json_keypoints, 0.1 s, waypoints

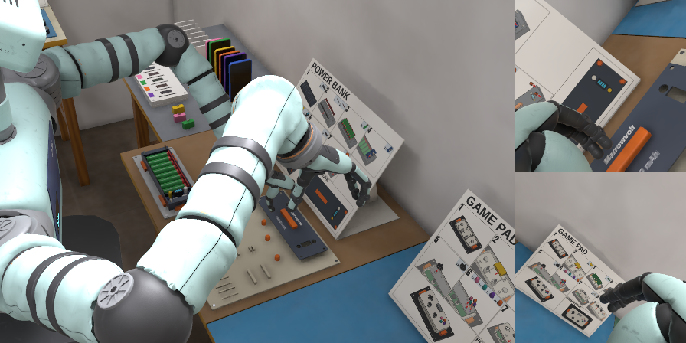R 478 -223 488, 0 0 -100, 100 0 0, 81, tips 13 -10 103, 18 89 104, 3 89 105. L 558 225 60, -1 -1 -100, -100 -8 1, 31, tips 13 -17 104, 20 -61 105, 6 -61 106. Base. Camera 217 -818 1064, 20 75 -63, 97 -24 2
{"right": {"points": [477.8, -223.3, 608.5, 427.7, -223.1, 488.4, 528.3, -223.1, 488.6], "thumb": [12.6, -10.3, 103.3], "index": [17.8, 89.0, 104.3], "middle": [3.4, 89.5, 105.3]}, "left": {"points": [558.7, 225.3, 180.2, 532.6, 222.5, 60.3, 583.5, 226.6, 60.0], "thumb": [13.0, -17.4, 104.3], "index": [19.7, -61.0, 105.2], "middle": [5.8, -61.1, 105.7]}, "base": [0.0, 0.0, 0.000]}

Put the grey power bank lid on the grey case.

{"right": {"points": [477.9, -222.7, 608.7, 427.4, -222.7, 488.7, 528.0, -222.7, 488.6]}, "left": {"points": [580.9, 207.0, 166.7, 555.6, 201.6, 46.8, 605.9, 212.2, 46.7], "thumb": [13.0, -17.2, 104.4], "index": [20.0, -60.6, 104.8], "middle": [5.8, -61.2, 105.7]}, "base": [-0.1, 0.0, 0.000]}
